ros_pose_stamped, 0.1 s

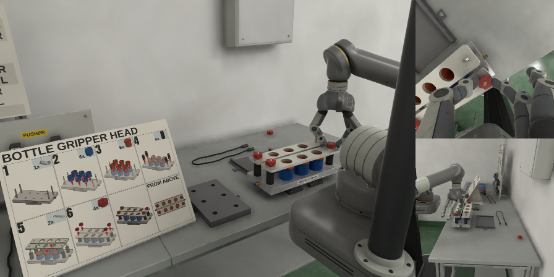R 341 -230 130, 0 0 -100, -69 -72 0, 24, tips 0 -24 175, 30 96 176, 0 23 178, -30 95 176. Base. Camera -268 625 524, 80 -48 -36, -53 -85 -4
pose: {position: {x: 0.3414, y: -0.2297, z: 0.1298}, orientation: {x: 0.928, y: -0.371, z: 0.000, w: 0.000}}
gripper: {position: 0.0237}
thumb: {thumb_x: 0.0000, thumb_y: -0.0244, thumb_z: 0.1751}
index: {index_x: 0.0303, index_y: 0.0959, index_z: 0.1758}
middle: {middle_x: 0.0000, middle_y: 0.0226, middle_z: 0.1779}
ring: {ring_x: -0.0303, ring_y: 0.0948, ring_z: 0.1757}
base: {forward: 0.0000, left: 0.0000, turn_left: 0.000}

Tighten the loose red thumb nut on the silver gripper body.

pose: {position: {x: 0.3415, y: -0.2298, z: 0.1307}, orientation: {x: 0.910, y: -0.414, z: 0.000, w: 0.000}}
gripper: {position: 0.0087}
thumb: {thumb_x: 0.0000, thumb_y: -0.0056, thumb_z: 0.1679}
index: {index_x: 0.0303, index_y: 0.0956, index_z: 0.1759}
middle: {middle_x: 0.0000, middle_y: -0.0092, middle_z: 0.1635}
ring: {ring_x: -0.0303, ring_y: 0.0949, ring_z: 0.1757}
